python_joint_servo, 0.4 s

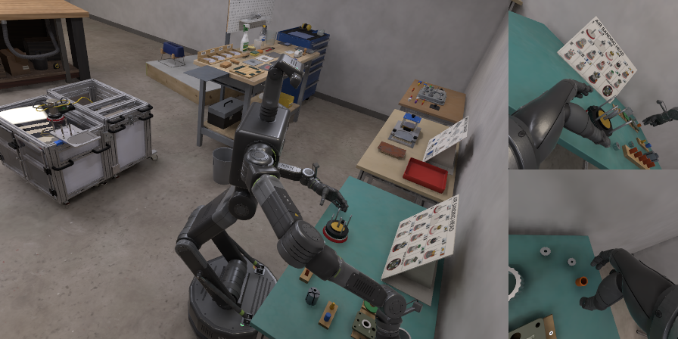R joints 90 61 -117 67 -113 57 -95, 515 -568 885, -5 10 -99, 44 -89 -11, 70, tips 15 4 124, 23 90 125, 7 90 125, -10 40 65, -22 40 59. L joints -20 13 1 111 96 -38 2, 362 110 904, 19 -98 -9, -98 -19 0, 96, tips 15 12 123, 21 -106 124, 4 -106 125, -13 -107 122, -28 -104 102. Torso joints 348. Base. Camera 105 -1127 1840, -9 82 -56, 97 21 14
right.servo_j([1.563, 1.058, -2.034, 1.171, -1.980, 0.998, -1.662])
right.gripper.move(0.070)
right.move_thumb(0.015, 0.004, 0.124)
right.move_index(0.023, 0.090, 0.125)
right.move_middle(0.007, 0.090, 0.125)
right.move_ring(-0.010, 0.040, 0.065)
right.move_little(-0.022, 0.040, 0.059)
left.servo_j([-0.349, 0.228, 0.022, 1.940, 1.674, -0.672, 0.041])
left.gripper.move(0.096)
left.move_thumb(0.015, 0.012, 0.123)
left.move_index(0.021, -0.106, 0.124)
left.move_middle(0.004, -0.106, 0.125)
left.move_ring(-0.013, -0.107, 0.122)
left.move_little(-0.028, -0.104, 0.102)
torso.move(0.348)
base.move(0.000, 0.000, 0.000)

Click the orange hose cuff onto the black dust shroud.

right.servo_j([1.544, 1.045, -2.033, 1.138, -1.975, 0.979, -1.664])
